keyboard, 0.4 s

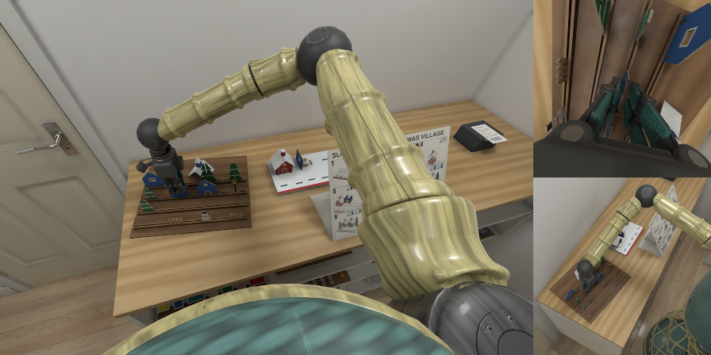R -312 665 546, 0 100 0, -10 0 99, 17. Base. Head -24 49. Camera 740, 0 75 66, 100 0 0

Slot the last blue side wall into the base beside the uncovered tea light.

> f3
